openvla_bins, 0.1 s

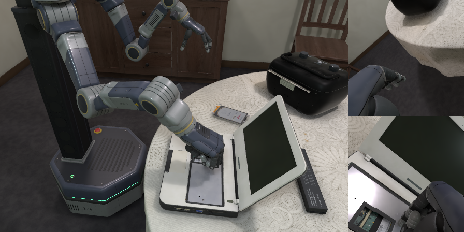R 83 124 703, 1 81 59, 99 7 -11, 0, tips 21 44 80, 17 47 124, 6 43 75, -10 40 66, -23 38 60. L 95 -303 1212, 0 80 59, -99 -8 10, 96, tips 15 12 123, 21 -106 124, 4 -106 125, -13 -107 122, -28 -104 102. Camera 555, 0 -80 -59

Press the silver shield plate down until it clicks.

128 127 128 128 128 128 0 128 128 128 128 128 128 128 128 128 128 128 128 128 128 128 128 128 128 128 128 128 255 128 128 128 128 128 128 128 128 128 128 128 128 128 128 128
